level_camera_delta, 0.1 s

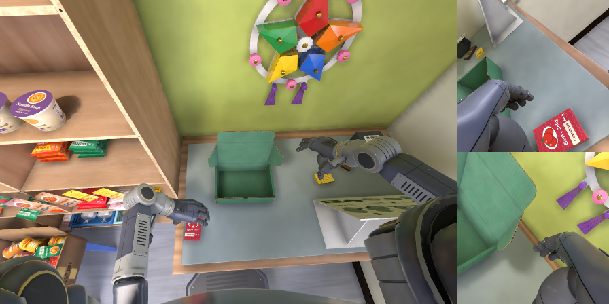R 276 594 341, 0 100 0, -40 0 92, 96, tips 15 -12 123, 21 105 124, 4 106 125, -13 107 121, -28 104 102. L -138 757 180, -1 100 -1, -100 -1 0, 96, tips 15 8 124, 21 -103 125, 4 -103 125, -12 -103 122, -28 -102 103. Base. Head -6 57. Camera 1689, 0 84 54, 100 0 0

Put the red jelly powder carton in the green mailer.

R500500500t500500501i499501500m500500500r500500500l500500500 L502529500500502499490t500494500i500506500m500504500r500505500l500504503 B500500500
